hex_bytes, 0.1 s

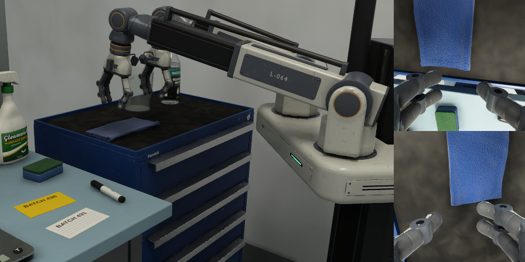R -122 360 1550, -10 99 6, -80 -12 58, 39, tips 0 -29 145, 12 28 147, -12 28 147. L -230 358 1397, -14 99 9, 80 17 -58, 39, tips 0 28 146, 12 -28 146, -12 -27 146. Camera 482, 1 30 95, 100 -4 0

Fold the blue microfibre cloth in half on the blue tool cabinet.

80081E7C6800800800AFE8008008008008008008008008007FC7DD7BE7F57FF801B14800800800800800800800800800
